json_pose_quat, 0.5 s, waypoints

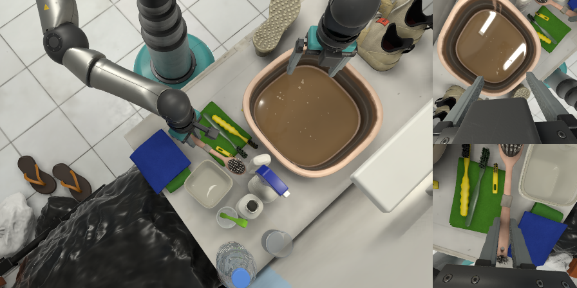R 422 151 83, 8 14 -99, 87 -49 0, 17. L 301 409 302, 0 0 -100, 0 -100 0, 80. Camera 629 222 963, -22 -1 -98, -7 100 0
{"right": {"position": [0.422, 0.151, 0.083], "rotation": [0.039, -0.861, -0.502, -0.068], "gripper": 0.017}, "left": {"position": [0.301, 0.409, 0.302], "rotation": [0.000, 1.000, 0.001, 0.000], "gripper": 0.080}}

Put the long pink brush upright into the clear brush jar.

{"right": {"position": [0.427, 0.137, 0.159], "rotation": [0.183, -0.806, -0.479, -0.296], "gripper": 0.000}}
